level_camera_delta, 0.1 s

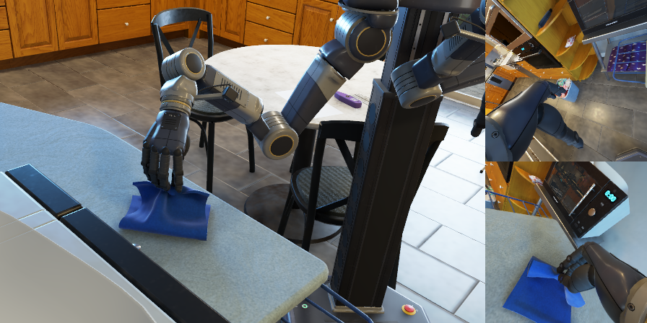R -94 507 810, -2 99 -17, -10 -17 -98, 0, tips 17 36 124, 26 48 125, 3 47 126, -13 47 121, -28 49 109. L 448 346 743, 0 100 0, -3 0 100, 96, tips 15 12 123, 21 -106 124, 4 -106 125, -13 -107 122, -28 -104 102. Camera 1479, 4 48 88, 100 -8 0

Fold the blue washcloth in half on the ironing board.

R504518529488500501500t501521492i494488494m501494496r500500500l500500500 L500500500500500500500
